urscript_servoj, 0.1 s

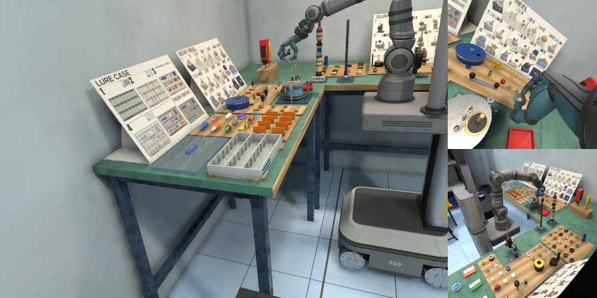R joints 0 -2 -7 111 13 33 -1, 502 -14 958, 4 20 -98, 98 -19 0, 12, tips 14 21 91, 15 54 92, 5 38 53. Torso joints 428. Base. Camera 167 1428 1223, 40 -82 -42, -91 -39 -11
servoj([0.0068, -0.0297, -0.1244, 1.9417, 0.2260, 0.5753, -0.0156])
rq_move(217)
set_thumb([0.014, 0.021, 0.091])
set_index([0.015, 0.054, 0.092])
set_middle([0.005, 0.038, 0.053])
set_torso([0.428])
set_base([0.000, 0.000, 0.0000])

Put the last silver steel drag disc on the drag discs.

servoj([-0.0353, -0.1429, -0.1066, 2.0525, 0.3091, 0.6094, -0.1677])
rq_move(255)
set_thumb([0.014, 0.023, 0.089])
set_index([0.016, 0.050, 0.090])
set_base([0.000, 0.000, -0.0005])
